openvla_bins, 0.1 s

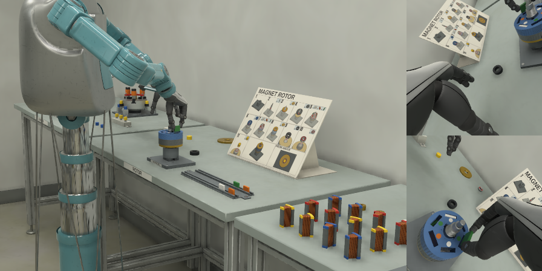R -98 -39 2195, 0 98 19, 70 -14 70, 10, tips 15 30 125, 16 65 126, 6 45 63. L -156 -97 2461, -1 98 20, -95 -7 31, 96, tips 15 13 123, 22 -106 124, 4 -106 125. Base. Camera 551, 1 -98 -20

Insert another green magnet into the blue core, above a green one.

128 130 128 128 128 128 0 128 128 128 128 128 128 128 128 128 128 128 128 128 128 128 255 128 128 128 128 128 128 128 128 128 128 128 128
